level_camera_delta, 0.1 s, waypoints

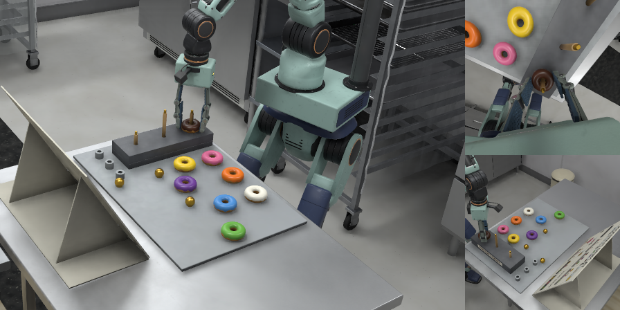R -15 1024 1822, 0 100 0, -98 0 17, 51. Base. Camera 1098, 5 52 85, 100 -9 0

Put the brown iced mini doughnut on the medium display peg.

R500500500500502499521
